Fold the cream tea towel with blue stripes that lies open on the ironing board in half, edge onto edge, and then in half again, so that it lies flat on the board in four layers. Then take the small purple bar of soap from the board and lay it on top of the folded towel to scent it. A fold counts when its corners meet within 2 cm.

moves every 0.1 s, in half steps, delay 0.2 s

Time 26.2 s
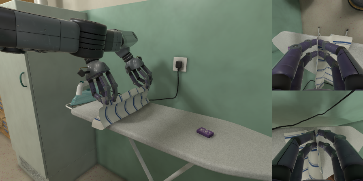C516 R517555482558581503568454443000t520493677i522507675m478508676r478492677e462495376 L471557417539588474427547550000t521508676i522494676m478494676r478510677e342499467

R564530460 L557528443
R551544467 L547542452
R530554481 L526550466
R512554497 L507550479
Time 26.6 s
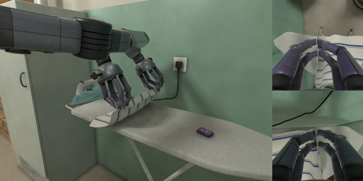C516 R531558472558582502567454442000t520493677i522507675m478508676r478492677e467495368 L485560407539589474427546550000t521508676i522494676m478494676r478510677e357499455

R501536504 L495532489
R497516505 L493512489
hold
hold
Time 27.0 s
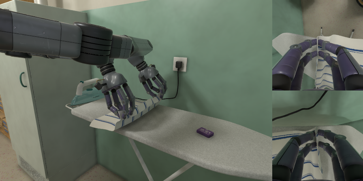C516 R534566470558581502567454442000t520493677i522507675m478508676r478492677e467498367 L488568405539588474427547550000t521508676i522494676m478494676r478510677e360503450

hold
hold
R496504507 L490500492
R479494516502500499500 L469492502498504501500
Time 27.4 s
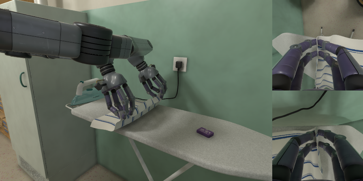C516 R534566470558581502567454442000t520493677i522507675m478508676r478492677e467498367 L488568405539588474427547550000t521508676i522494676m478494676r478510677e360503450

R460486527502502499500 L448488516
R443494540501502496500 L435496528496504499500
R436510548498502494500 L430508533493504498500
R437528550498500492500 L433524535492502494500
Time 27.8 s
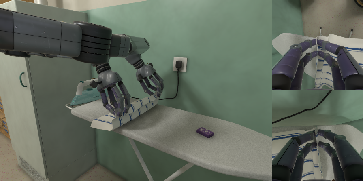C516 R529564473558581501566454441000t520493677i522507675m478508676r478492677e466498369 L482566409540588474428547551000t521508676i522494676m478494676r478510677e355502455

R444540546497500490500 L438536531492502492500
R452548538495500491500 L448546522492502494500
R461550531497500490500 L457548516493502496500
R469548525498500492500 L463544510493502496500
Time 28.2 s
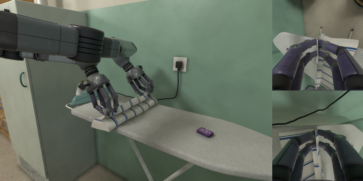C516 R516569482563578498563448442000t520493677i522507675m478508676r478492677e459499379 L469571418545585471431553549000t521508676i522494676m478494676r478510677e340507466

R476542519 L470538504
R485526512 L481524497
hold
L494504487498502501500
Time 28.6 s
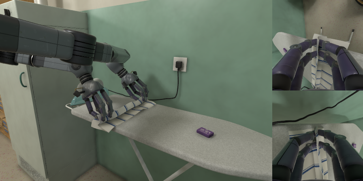C516 R510577486566575495560443443000t520493677i522507675m478508676r478492677e451502387 L463579422547582468433557548000t521508676i522494676m478494676r478510677e330513469

hold
hold
hold
L495502489
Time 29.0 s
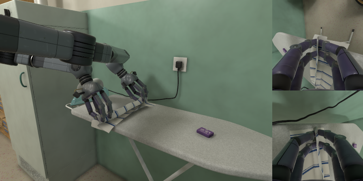C516 R510577487566575495560444443000t520493677i522507675m478508676r478492677e451502388 L463580422547582468433557548000t521508676i522494676m478494676r478510677e330514469

hold
Rt502532481i500461475m500458473r500541473 Lt502472483i500540473m500540473r500459473
R495510505t502522487i500472484m500470482r500530482 L491502490t502481489i500528483m500529483r500470482
R492510508t502508494i500490495m500488493r500512493 L488502493499502502500t501494497i500509495m500509495r500488494
